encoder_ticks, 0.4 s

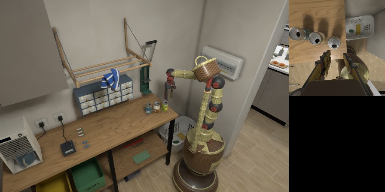R joints -25 -9 7 102 -1 80 28, 412 171 1095, 1 -1 -100, -6 -100 1, 44. Torso joints 24. Camera -699 1149 2130, 70 -43 -57, -53 -85 0
1769,1948,2123,3205,2040,2958,2366,44,24

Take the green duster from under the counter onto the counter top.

1587,1962,2124,3184,2041,2970,2531,44,24
